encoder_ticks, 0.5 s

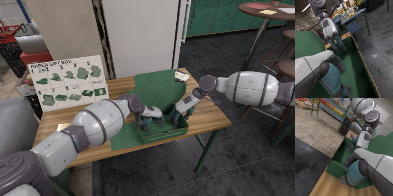R joints 83 42 -84 83 104 -53 -59, 716 -123 825, 1 0 -100, 6 100 0, 25, tips 21 46 154, 30 91 157, 6 92 157. L joints 85 34 -89 80 97 -44 -42, 738 38 803, 0 0 -100, -22 98 0, 56, tips 21 -20 153, 30 -96 154, 6 -96 154. Torso joints 508. Base. Camera 243 205 1505, 71 -20 -68, -28 -96 -1
2997,2521,1095,2990,3233,1445,1381,25,21,46,154,30,91,157,6,92,157,3016,2434,1037,2959,3149,1546,1570,56,21,-20,153,30,-96,154,6,-96,154,508,0,0,2048

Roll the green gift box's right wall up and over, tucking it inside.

2999,2519,1095,2985,3233,1442,1382,8,24,73,144,30,84,156,6,83,155,2996,2433,1046,2946,3165,1561,1535,41,21,-24,153,30,-94,155,6,-96,155,507,0,0,2048
